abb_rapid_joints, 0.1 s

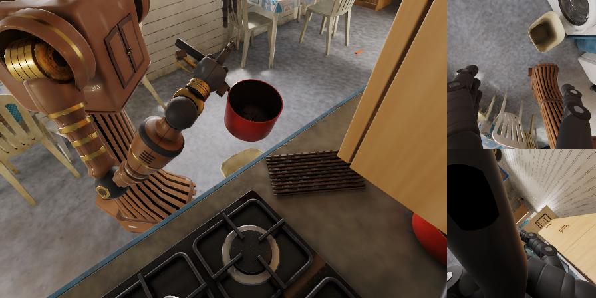R joints 11 19 129 96 -51 -3, 507 -88 1263, 40 88 25, 47 -43 77, 0, tips 0 -8 142, 23 -39 40, 0 -1 148, -23 -39 36. L joints -10 141 120 -47 57 -68, 436 370 1171, 0 0 -100, 0 -100 0, 126, tips 0 76 145, 23 -74 147, 0 -74 147, -23 -74 147. Torso joints 788. Camera 602 -720 1577, -15 65 -75, 99 14 -7
T_ROB_R: MoveAbsJ [11.3,19.5,128.6,95.7,-51.4,-3.4], vmax, fine, tool0;
T_ROB_R: g_MoveTo 0.0;
T_ROB_R: Set_thumb [0.0,-8.4,142.2];
T_ROB_R: Set_index [23.0,-39.4,40.1];
T_ROB_R: Set_middle [0.0,-0.5,148.3];
T_ROB_R: Set_ring [-23.0,-39.3,36.2];
T_ROB_L: MoveAbsJ [-9.9,141.2,120.5,-47.1,57.5,-67.9], vmax, fine, tool0;
T_ROB_L: g_MoveTo 126.1;
T_ROB_L: Set_thumb [0.0,75.8,144.9];
T_ROB_L: Set_index [23.0,-74.1,146.5];
T_ROB_L: Set_middle [0.0,-74.1,146.5];
T_ROB_L: Set_ring [-23.0,-74.1,146.5];
Set_torso [788.0];

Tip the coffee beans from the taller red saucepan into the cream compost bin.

T_ROB_R: MoveAbsJ [11.3,14.0,125.6,99.1,-58.5,-3.4], vmax, fine, tool0;
T_ROB_R: Set_thumb [0.0,13.7,133.3];
T_ROB_R: Set_index [23.0,11.4,20.3];
T_ROB_R: Set_middle [0.0,-6.6,20.6];
T_ROB_R: Set_ring [-23.0,11.0,17.5];
T_ROB_L: MoveAbsJ [-9.8,140.9,120.5,-47.3,57.6,-67.8], vmax, fine, tool0;
